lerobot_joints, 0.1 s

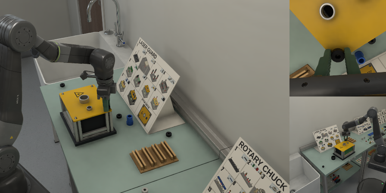R joints -4 30 86 0 64 -124, 540 -28 1026, 0 0 -100, 78 62 0, 25. Torso joints 477. Base. Camera -224 -1004 1923, 59 58 -57, 69 -72 -1
{"j1.pos": -4.2, "j2.pos": 30.5, "j3.pos": 85.6, "j4.pos": 0.2, "j5.pos": 64.1, "j6.pos": -124.3, "grip.pos": 22, "t1.pos": 476.8, "forward.pos": 0.0, "left.pos": 0.0, "turn_left.pos": 0.0}

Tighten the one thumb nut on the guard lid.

{"j1.pos": -4.3, "j2.pos": 30.4, "j3.pos": 85.9, "j4.pos": -0.2, "j5.pos": 63.9, "j6.pos": -98.5, "grip.pos": 0, "t1.pos": 476.8, "forward.pos": 0.0, "left.pos": -0.1, "turn_left.pos": 0.0}
